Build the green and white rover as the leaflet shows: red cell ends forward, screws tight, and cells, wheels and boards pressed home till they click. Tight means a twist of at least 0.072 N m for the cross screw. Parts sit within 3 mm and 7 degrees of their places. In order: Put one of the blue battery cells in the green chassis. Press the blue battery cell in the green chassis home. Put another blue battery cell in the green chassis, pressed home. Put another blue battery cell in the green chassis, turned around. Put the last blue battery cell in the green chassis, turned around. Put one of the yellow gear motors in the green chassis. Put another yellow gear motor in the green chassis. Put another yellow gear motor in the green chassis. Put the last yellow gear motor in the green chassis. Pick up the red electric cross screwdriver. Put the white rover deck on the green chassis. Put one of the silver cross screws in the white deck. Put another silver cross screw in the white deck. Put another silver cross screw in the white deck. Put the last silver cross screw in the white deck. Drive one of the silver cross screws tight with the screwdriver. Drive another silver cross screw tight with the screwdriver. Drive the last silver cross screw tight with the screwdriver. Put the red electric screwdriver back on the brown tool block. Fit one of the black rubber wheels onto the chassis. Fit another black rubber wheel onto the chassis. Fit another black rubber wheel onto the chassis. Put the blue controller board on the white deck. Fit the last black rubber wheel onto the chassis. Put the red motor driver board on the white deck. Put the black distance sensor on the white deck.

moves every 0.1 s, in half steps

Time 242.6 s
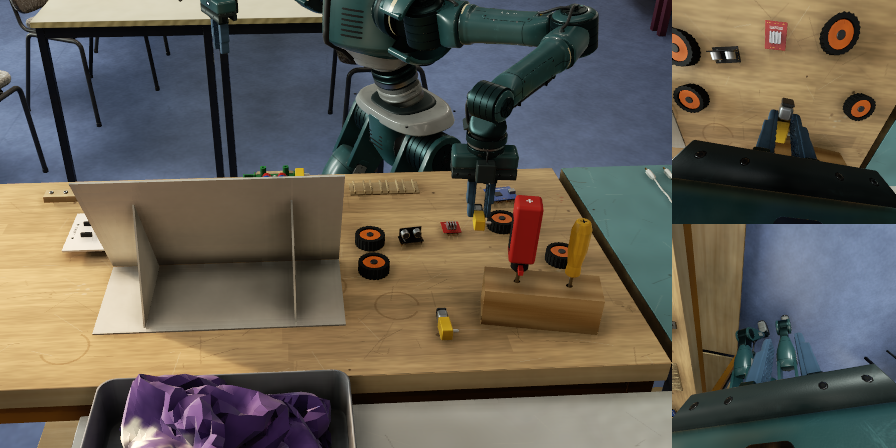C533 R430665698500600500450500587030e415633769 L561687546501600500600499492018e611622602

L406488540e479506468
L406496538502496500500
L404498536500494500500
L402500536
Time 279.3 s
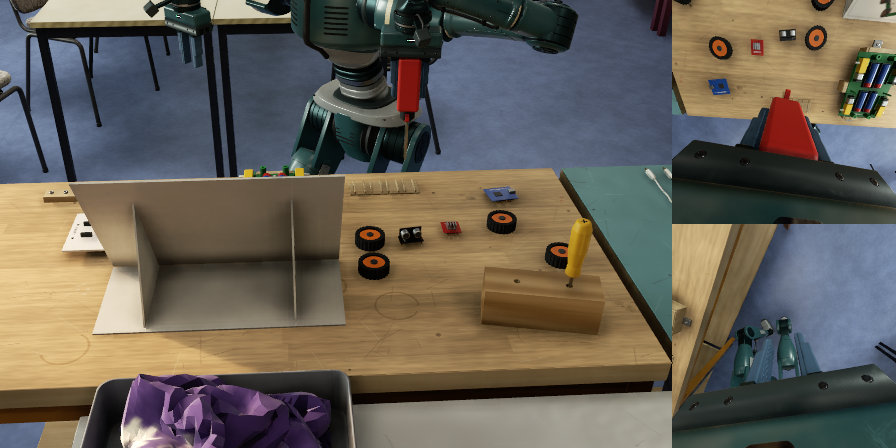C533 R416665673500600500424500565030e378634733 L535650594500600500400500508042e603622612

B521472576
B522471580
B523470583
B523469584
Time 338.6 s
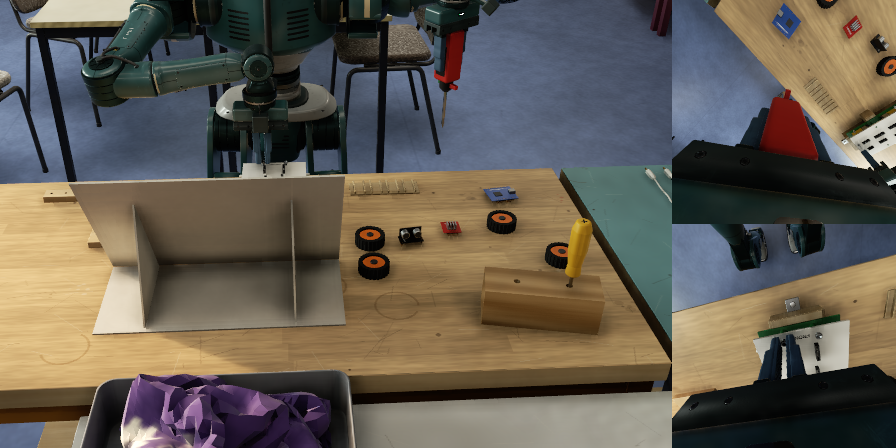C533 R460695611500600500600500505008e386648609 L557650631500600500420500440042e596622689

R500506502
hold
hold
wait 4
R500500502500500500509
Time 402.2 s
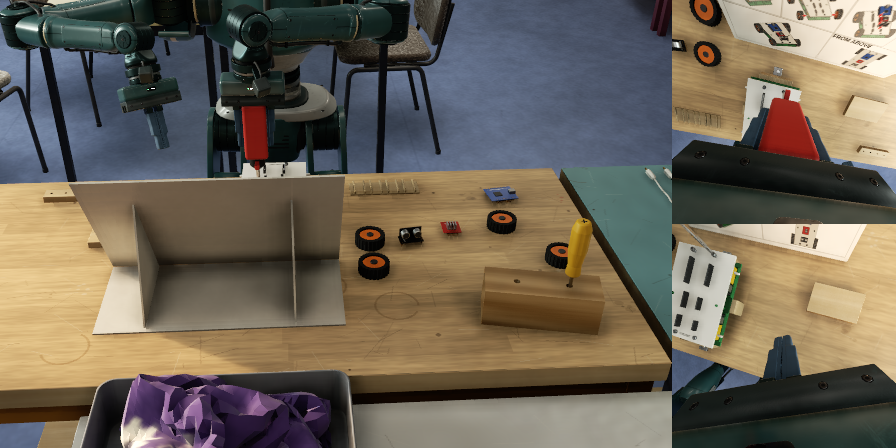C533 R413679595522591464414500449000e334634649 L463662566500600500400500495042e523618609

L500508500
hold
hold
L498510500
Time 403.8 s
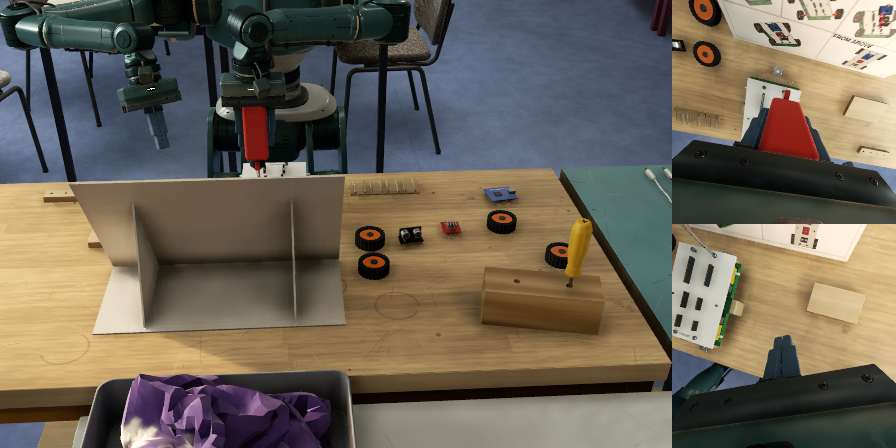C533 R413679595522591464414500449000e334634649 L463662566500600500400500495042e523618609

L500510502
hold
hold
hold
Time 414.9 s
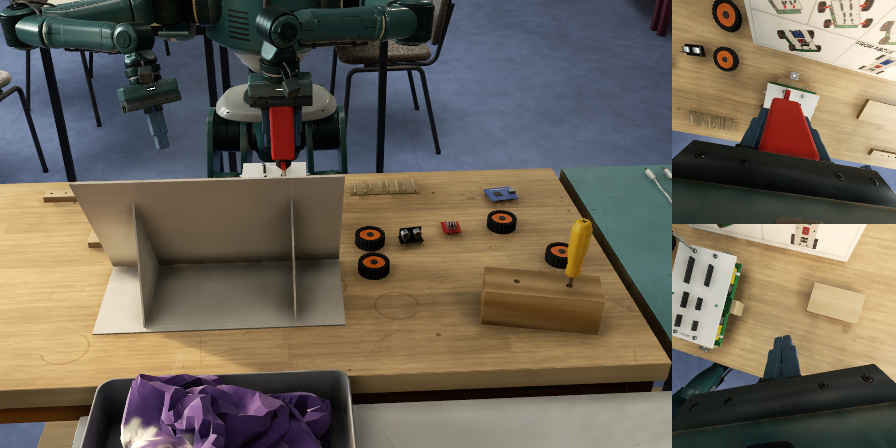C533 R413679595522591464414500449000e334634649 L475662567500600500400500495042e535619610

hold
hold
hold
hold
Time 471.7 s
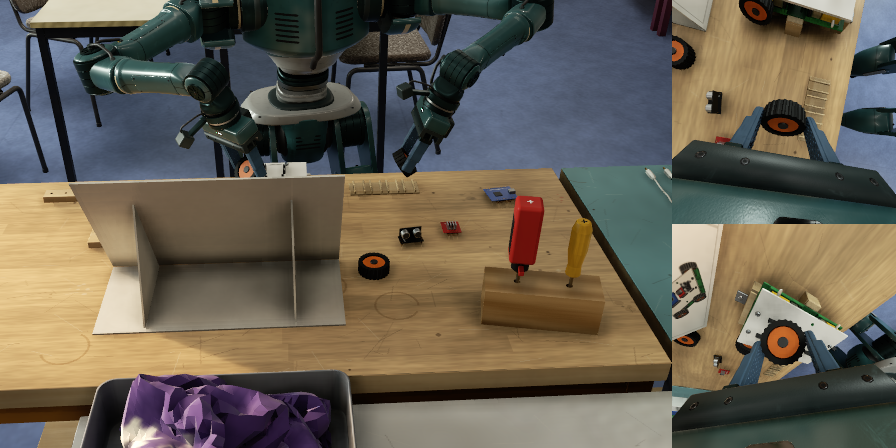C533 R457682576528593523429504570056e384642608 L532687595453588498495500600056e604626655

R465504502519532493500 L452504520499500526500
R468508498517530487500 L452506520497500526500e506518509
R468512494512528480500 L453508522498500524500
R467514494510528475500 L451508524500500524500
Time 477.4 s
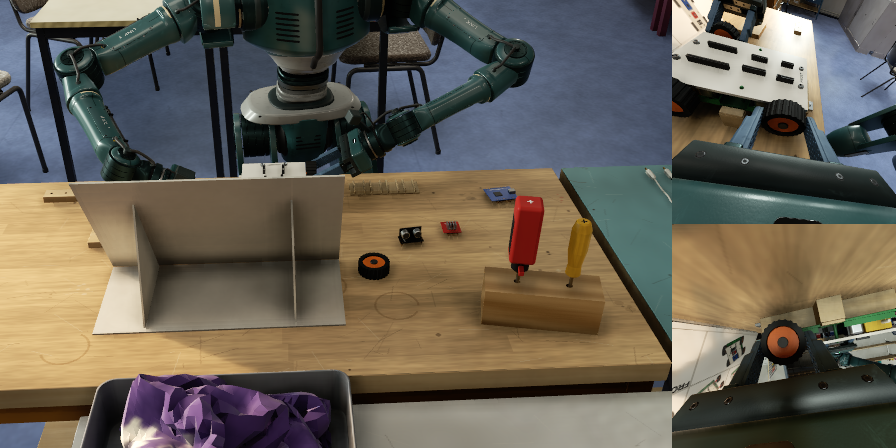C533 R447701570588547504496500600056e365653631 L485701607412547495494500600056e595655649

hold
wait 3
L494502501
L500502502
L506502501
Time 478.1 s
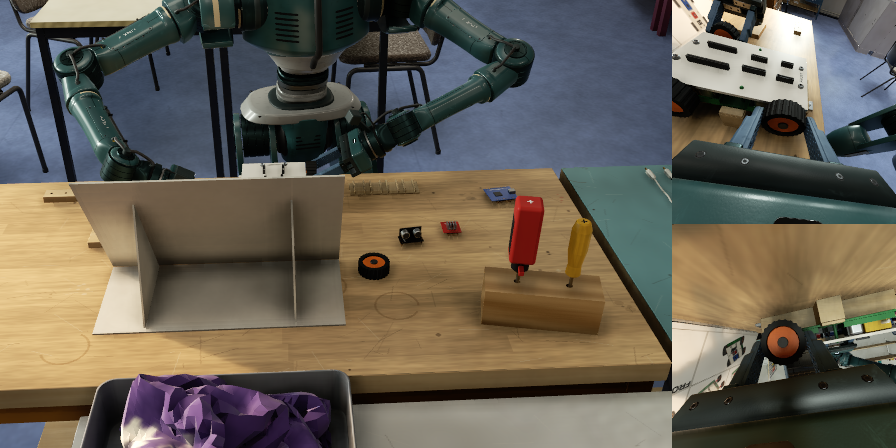C533 R446701570588547504496500600056e365653632 L485701608411546495494500600056e595655650

L512502502
hold
hold
hold
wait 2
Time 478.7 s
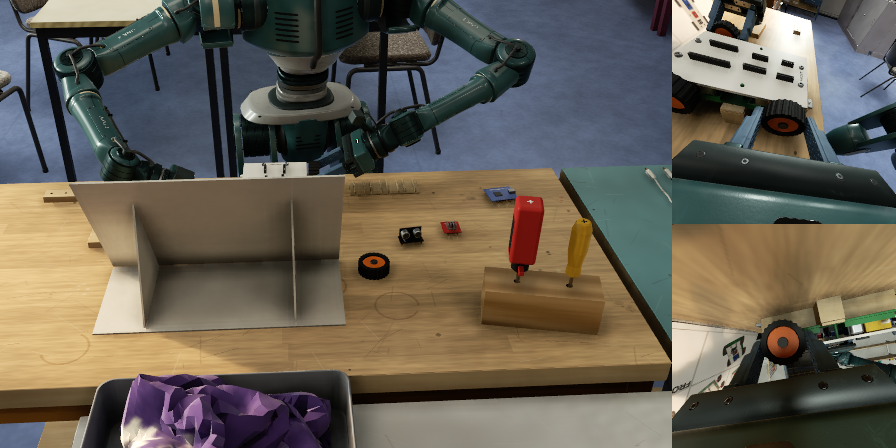C533 R446701570588547504496500600056e365653631 L487701608411546495495500600056e596655651

L506502501
L512502500
L514502500
L512500500
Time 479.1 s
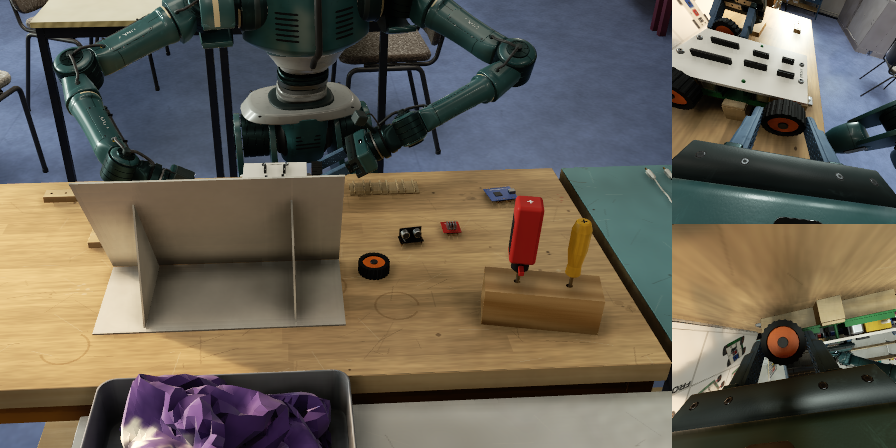C533 R446701570588547504496500600056e365653632 L489701608412546495495500600056e597656652

L506498499
hold
L500500500
hold
hold
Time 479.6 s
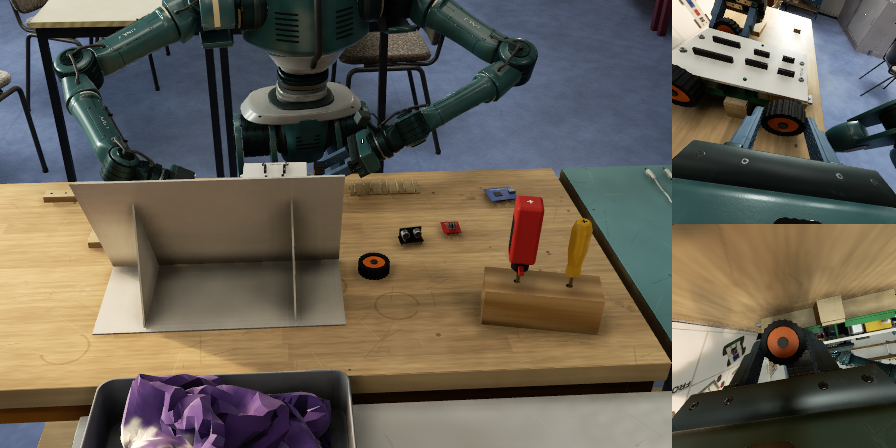C533 R446701570588547504496500600056e365653632 L490701608412546495495500600056e597656653

L494500499
L488500498
L488500498
L492500499
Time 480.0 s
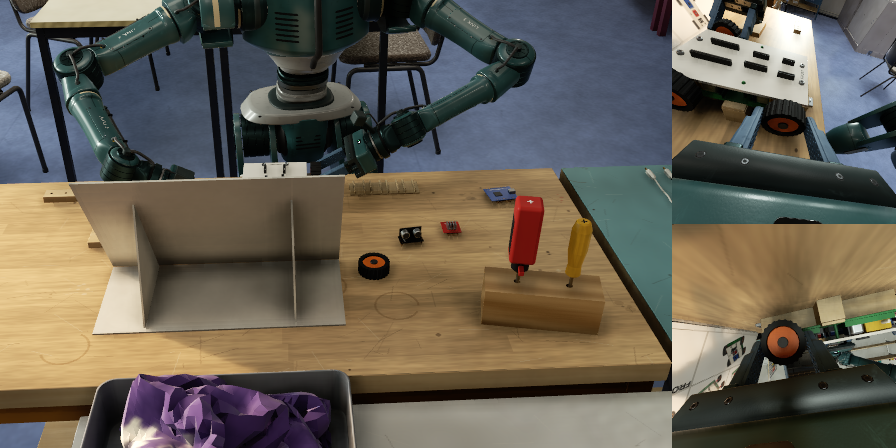C533 R446701570588547504496500600056e365653632 L488701608411546495495500600056e596656651

L494498501
L492498501
hold
L496500499
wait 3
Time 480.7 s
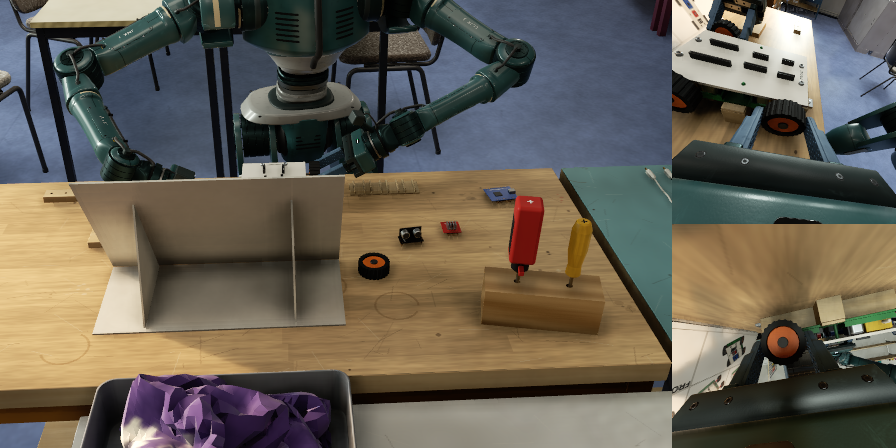C533 R446701570588547504496500600056e365653631 L487701608412546495495500600056e596655651

hold
L496498501
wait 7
L498498500
L500498500
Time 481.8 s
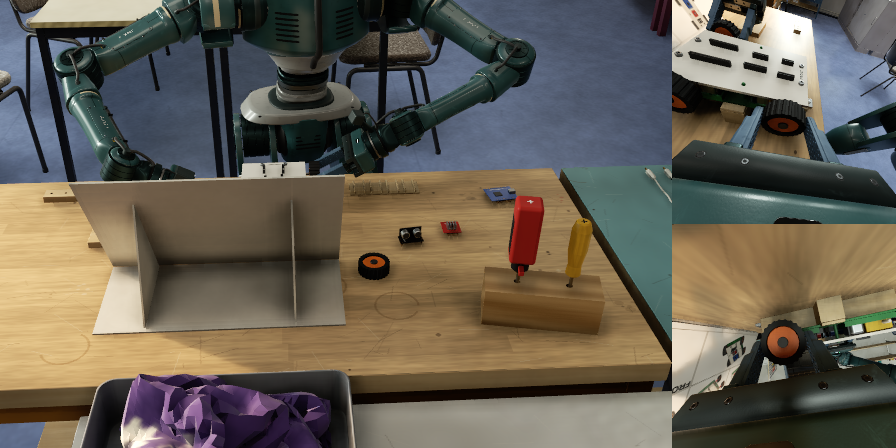C533 R446701570588547504496500600056e365653632 L487701608412547495495500600056e596655651

L502498498
L504500499
hold
hold
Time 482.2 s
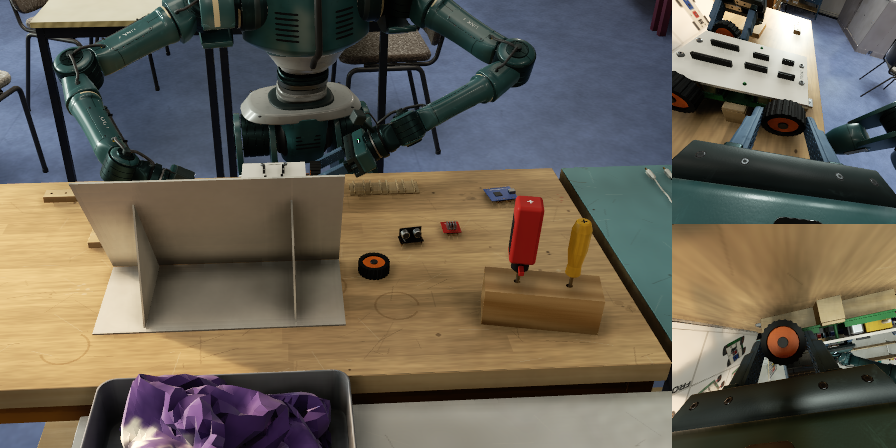C533 R446701570588547504496500600056e365653631 L488701608411546495495500600056e596655651

hold
hold
hold
L500500502
L497500504
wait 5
L498500502
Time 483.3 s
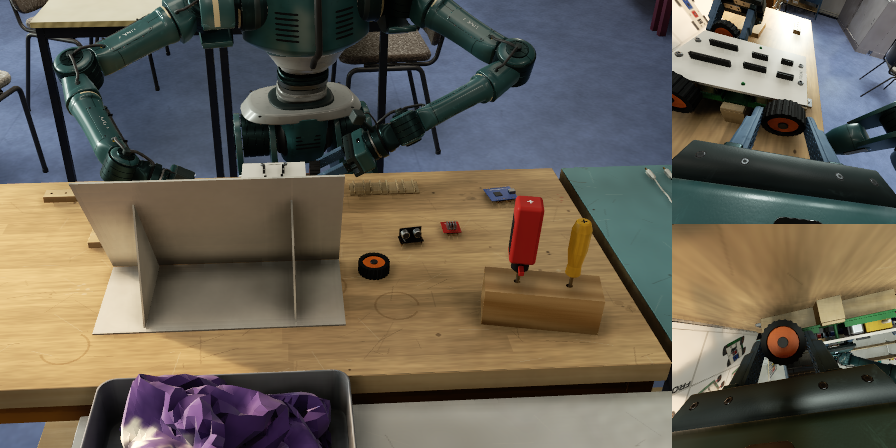C533 R446701570588547504496500600056e365653631 L487701608411546495495500600056e596655651

L494500501
L492500499
L492500499
hold
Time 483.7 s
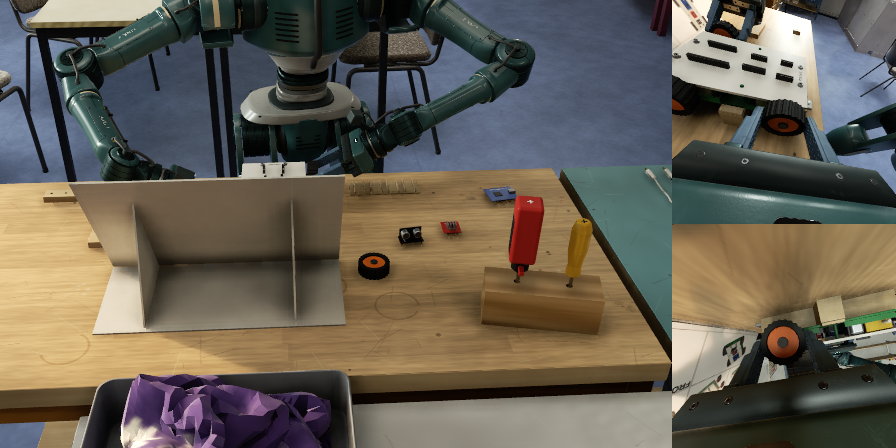C533 R446701570588547504496500600056e365653631 L486701608411546495495500600056e595655650

hold
hold
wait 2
L496500499
L492500501
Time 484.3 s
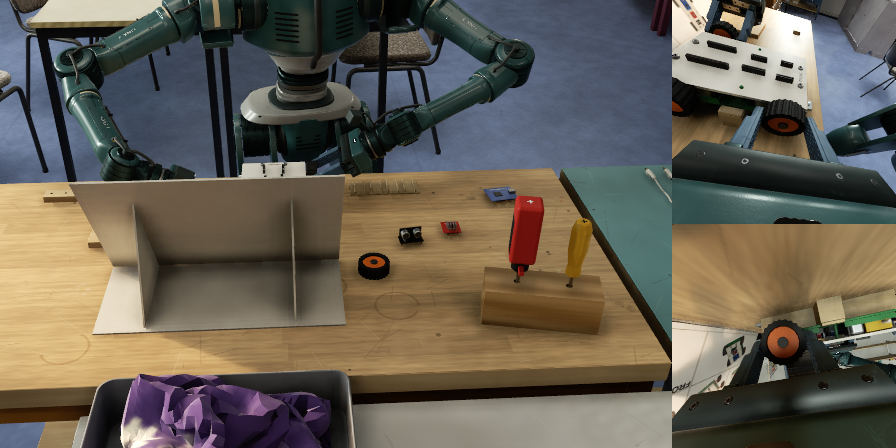C533 R446701570588547504496500600056e365653631 L485701608411546495495500600056e595655650

L490500500
L488500500
hold
L488500500
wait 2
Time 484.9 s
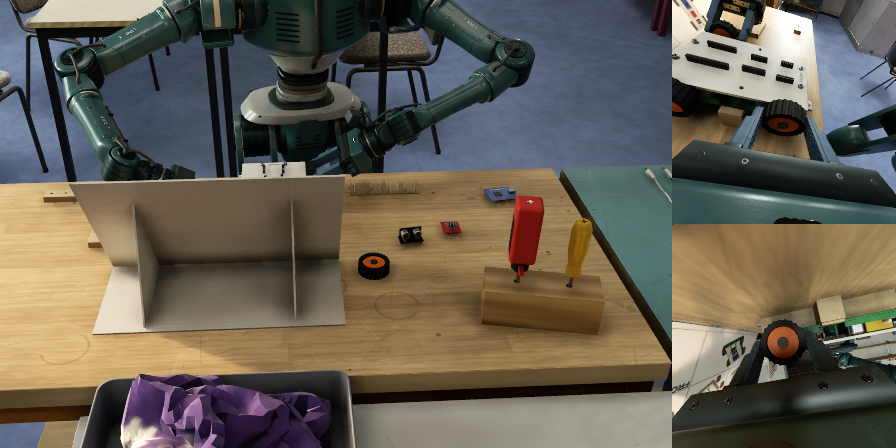C533 R447701570588547504496500600056e365653631 L485701608412547495494500600056e595655649

hold
L490500500
L492500501
L496500501
L500500502
L504500503
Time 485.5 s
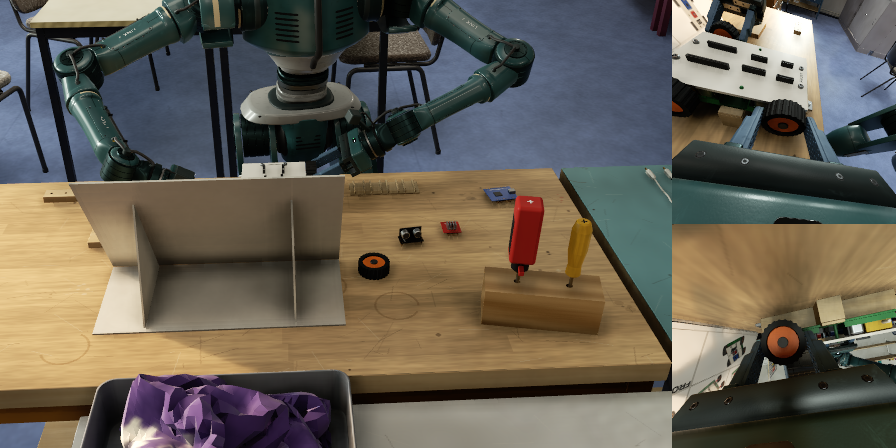C533 R446701570588547504496500600056e365653632 L485701608412547495494500600056e595655650

L508500501
L510500502
L508500501
hold
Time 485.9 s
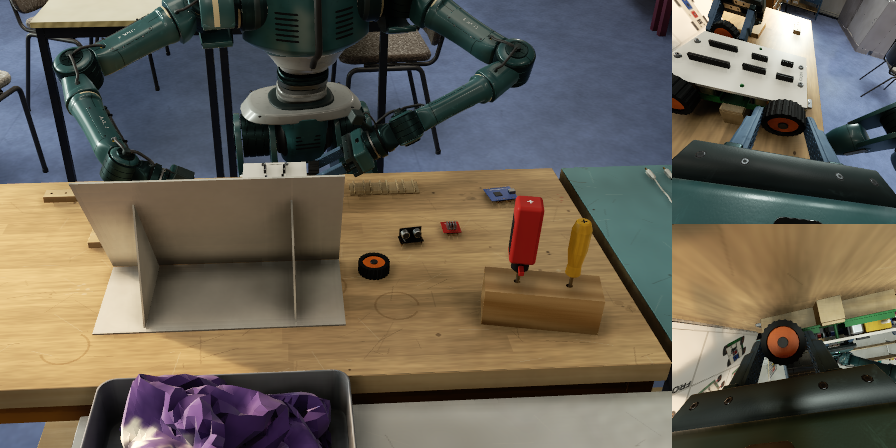C533 R446701570588547504496500600056e365653631 L487701608411546495494500600056e596655651

hold
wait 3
L504500501
L506500501
L506500501
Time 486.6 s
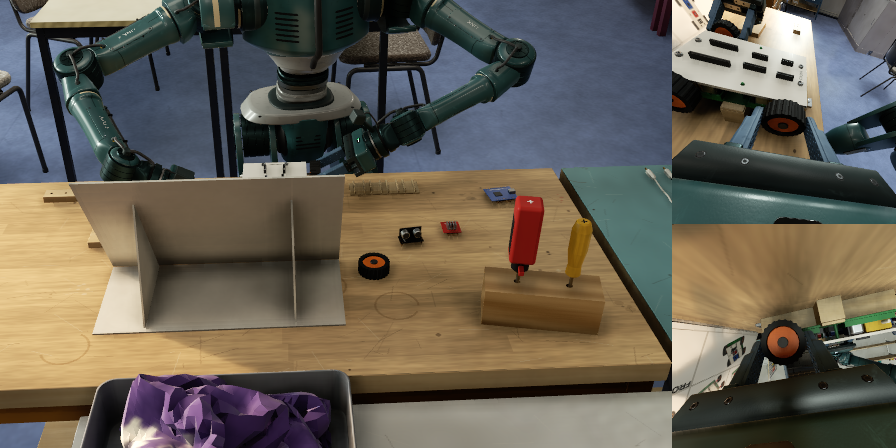C533 R446701570588547504496500600056e365653632 L488701608412546495495500600056e596655652

L504500499
hold
hold
hold
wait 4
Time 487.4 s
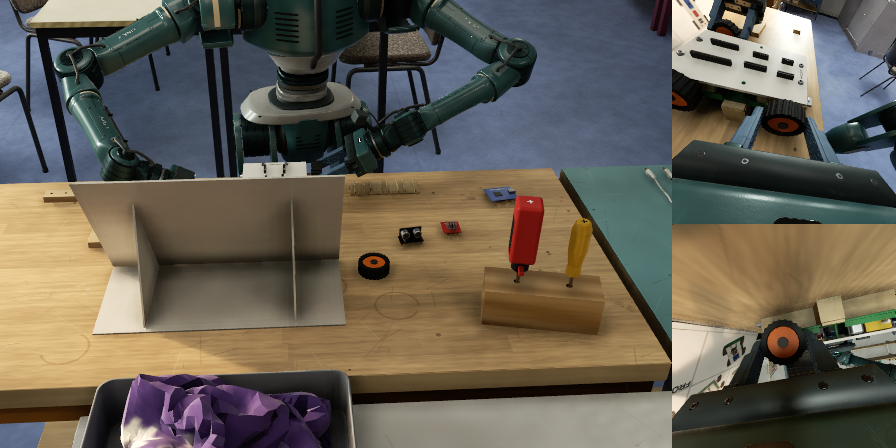C533 R446701570588547504496500600056e365653631 L488701608411546495495500600056e597656652

L496500499
L494500501
L492500501
L492500501
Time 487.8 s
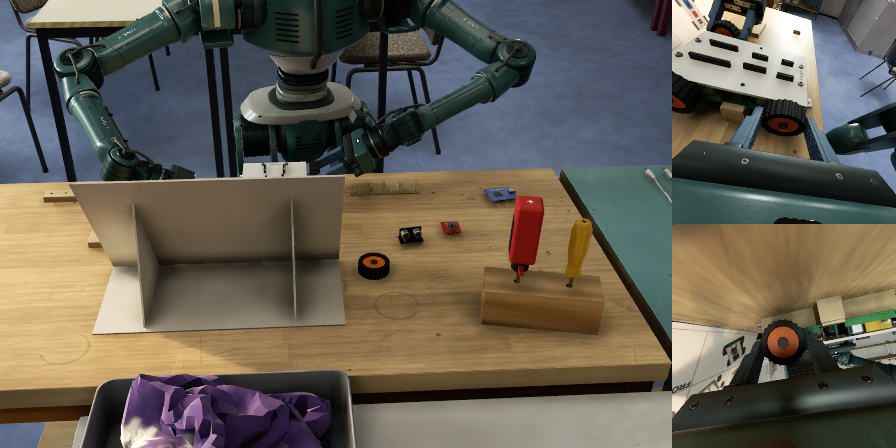C533 R446701570588547504496500600056e365653631 L487701608411546495495500600056e596656651

hold
L496500499
hold
hold
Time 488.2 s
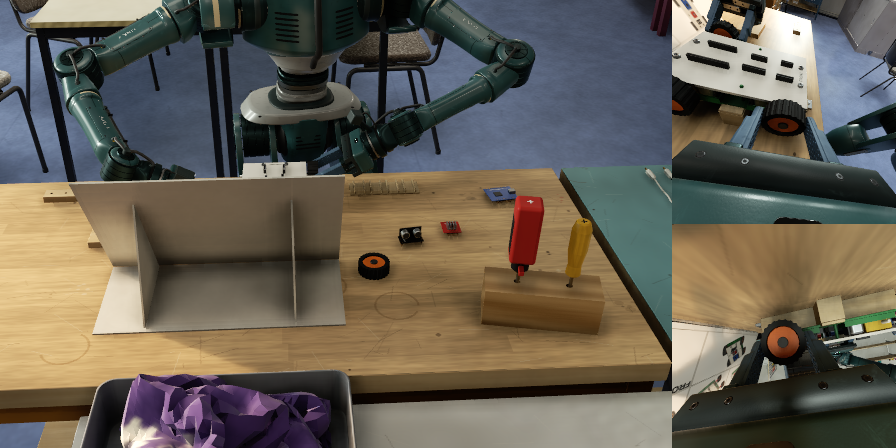C533 R446701570588547504496500600056e365653632 L486701608411546495495500600056e595656651

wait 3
L498500500
L496500499
L494500501
L492500501
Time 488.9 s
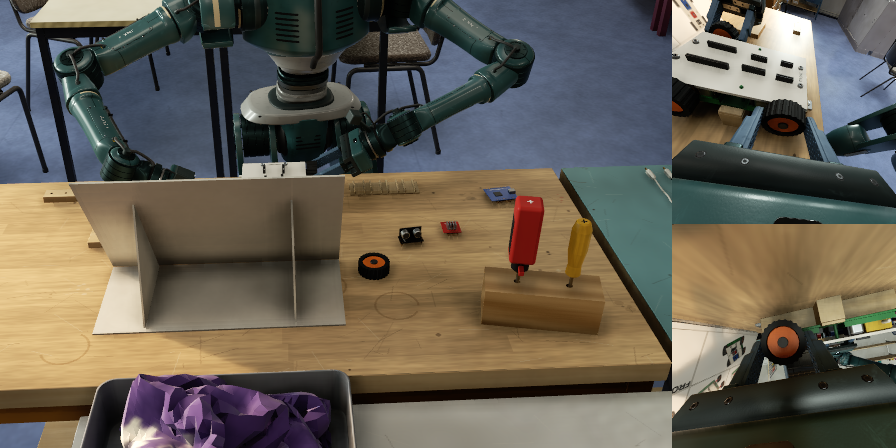C533 R446701570588547504496500600056e365653631 L485701608412546495494500600056e595655650

L492500501
L490500500
L490500500
hold
L488500500
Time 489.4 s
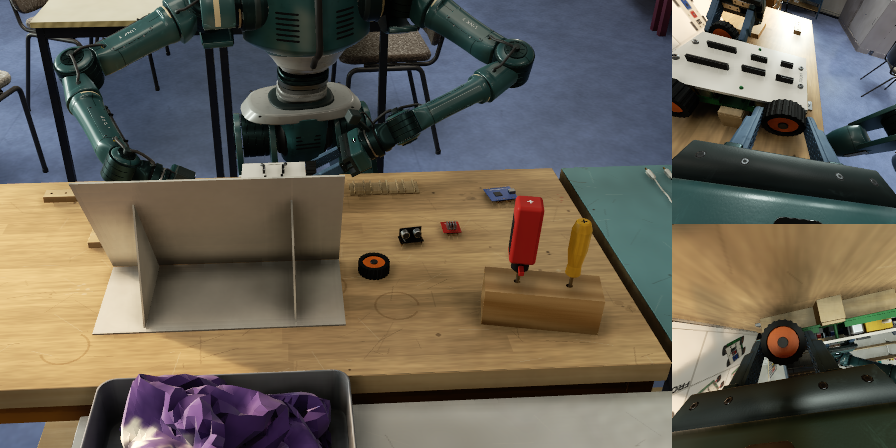C533 R447701570588547504496500600056e365653631 L485701608412547495494500600056e595655649

hold
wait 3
L490500500
L492500501
L494500501
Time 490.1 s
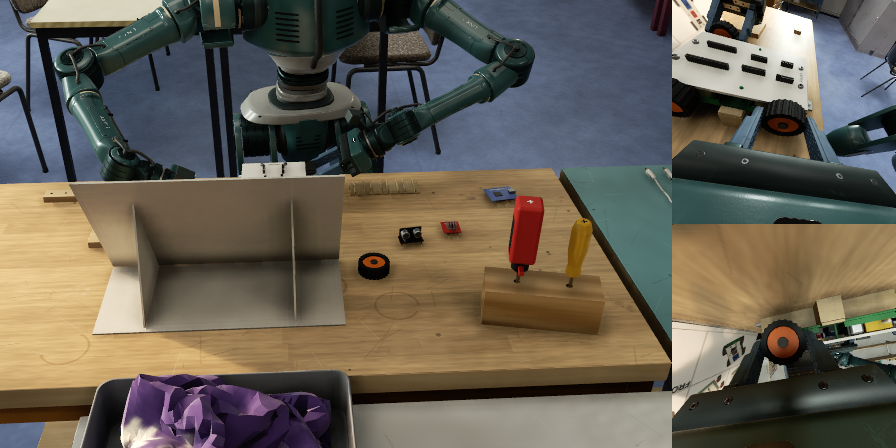C533 R446701570588547504496500600056e365653632 L485701608412547495494500600056e595655649

L498500502
L500500502
L502500500
L504500501
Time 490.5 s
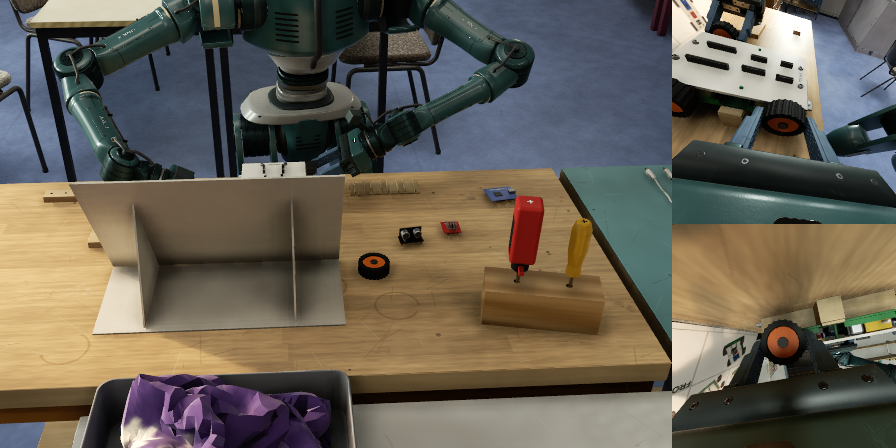C533 R446701570588547504496500600056e365653632 L485701608412546495495500600056e595655650

hold
hold
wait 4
L504500501
L506500501
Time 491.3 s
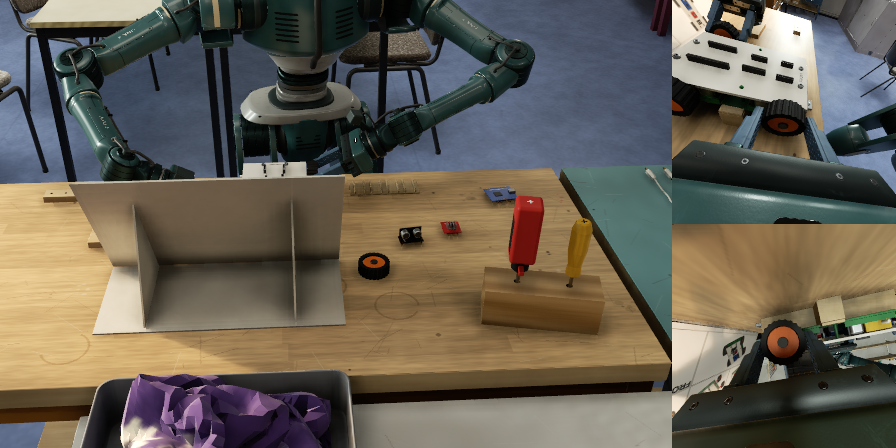C533 R446701570588547504496500600056e365653632 L486701608411546495494500600056e595656650

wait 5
L502500500
L500500500500502500518
hold
hold
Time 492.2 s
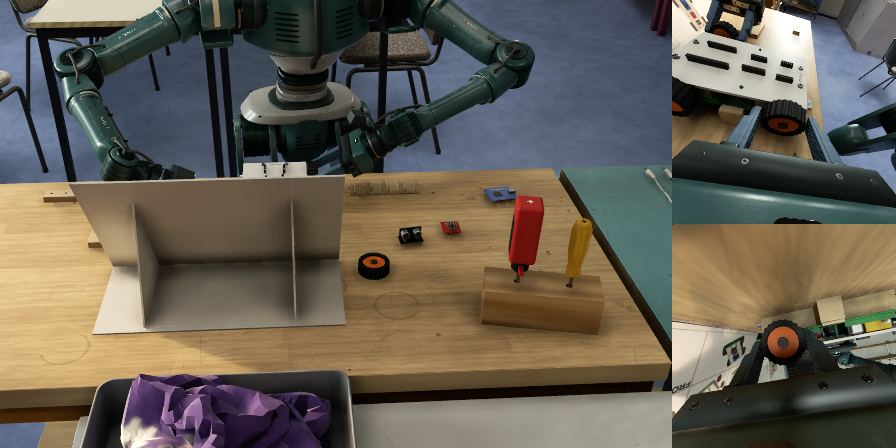C533 R446701570588547504496500600056e365653631 L486701608411546496495500600066e595656651

hold
hold
hold
R502500500 L508498501
R506500501500498502500 L516496503
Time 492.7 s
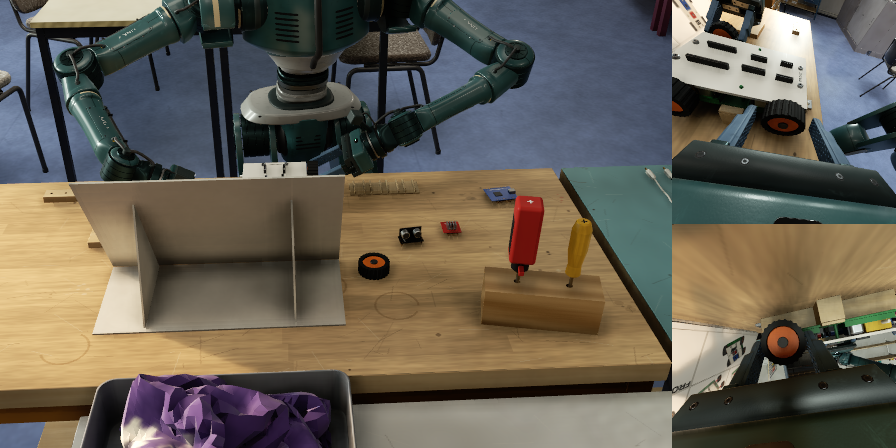C533 R446701570588547504496500600056e365653631 L487701608411546496495500600074e596656651

R508500503 L524492502
R508500503 L530490501e520486516
L534490502e521486520
L534490502
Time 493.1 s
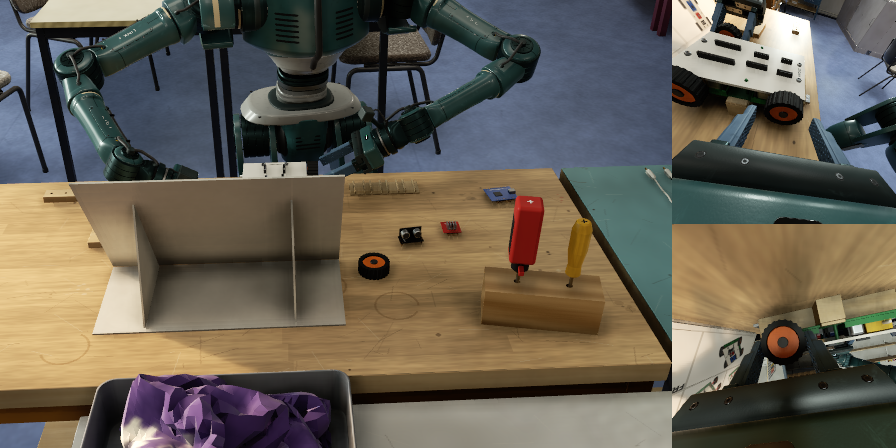C533 R448701570588548505495500600056e365653631 L493699608411546496495500600074e599654655

L528492501
L520496502
L512498500
hold
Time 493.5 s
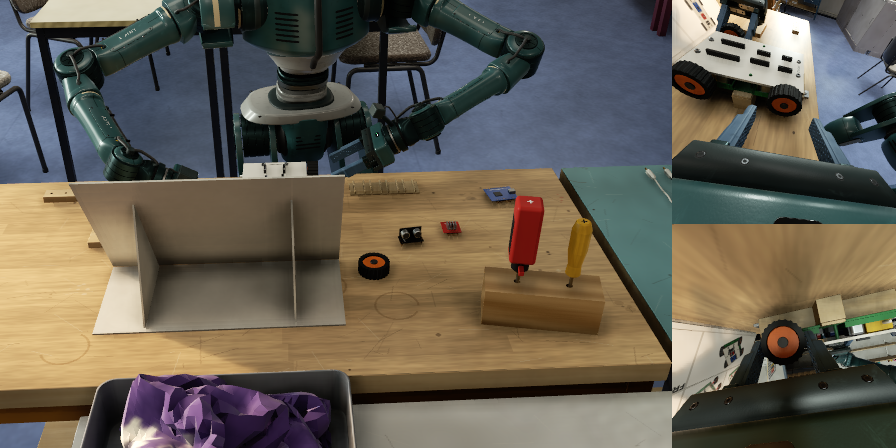C533 R448701570588548504495500600056e365653631 L497698609411546496495500600074e602653658

hold
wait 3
R502502498
R504502499
R506500501
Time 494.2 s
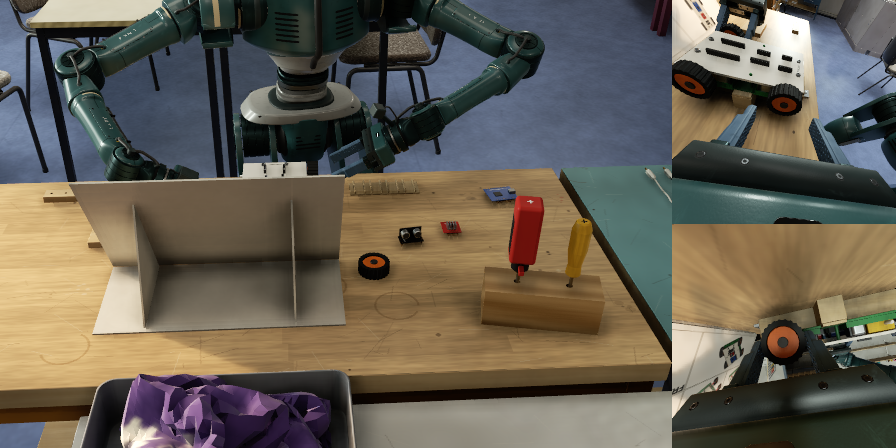C533 R448701570588548504495500600056e365653631 L497698609411546496495500600074e602653658

R506500501
R504500501
R504500501
hold
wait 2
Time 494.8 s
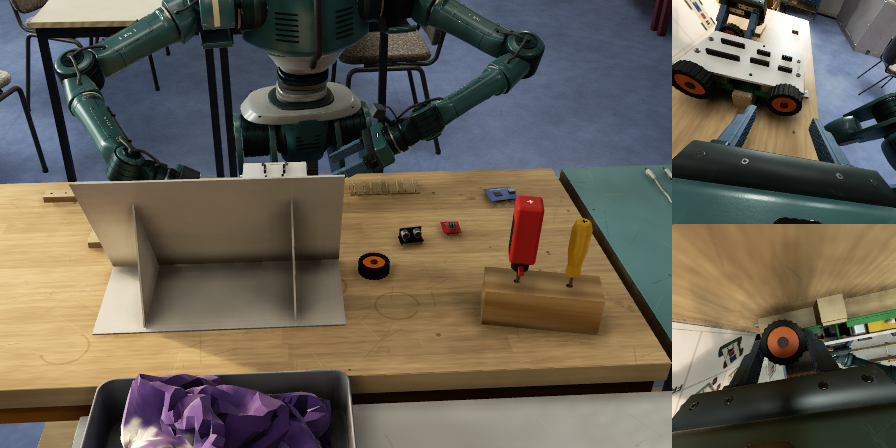C533 R449701570588548504495500600056e365653631 L497698609411546496495500600074e602653658

hold
hold
R502502500
R504502501
R506502501
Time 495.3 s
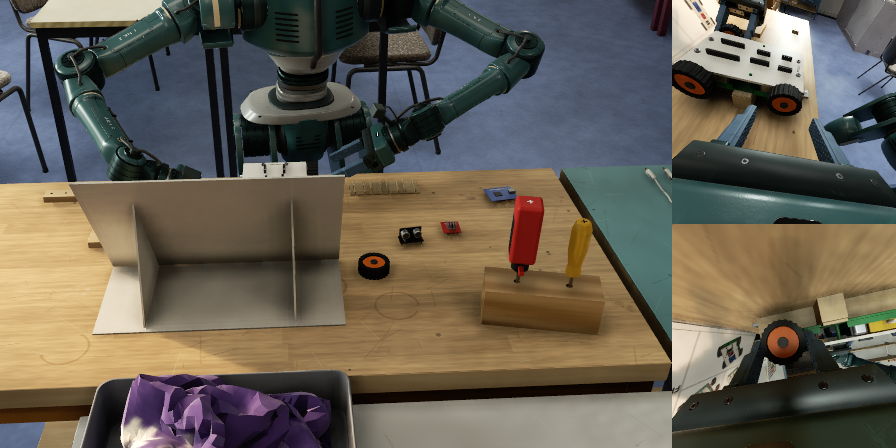C533 R449701570588547504495500600056e366653631 L497698609411546496495500600074e602653658

R508502499
R508500499
R510500500
R510502500
